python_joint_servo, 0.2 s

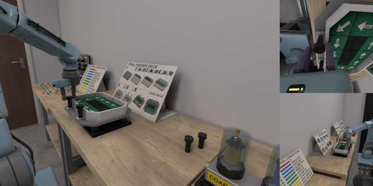R joints -105 24 -69 109 3 77 79, 320 329 119, 0 0 -100, 97 26 0, 37. Torso joints 381. Base. Camera 124 -380 315, 64 73 -26, 75 -66 2
arm.servo_j([-1.826, 0.417, -1.211, 1.894, 0.057, 1.339, 1.380])
arm.gripper.move(0.037)
torso.move(0.381)
base.move(0.000, 0.000, 0.000)

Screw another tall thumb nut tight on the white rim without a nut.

arm.servo_j([-1.737, 0.353, -1.037, 1.882, -0.022, 1.298, 1.020])
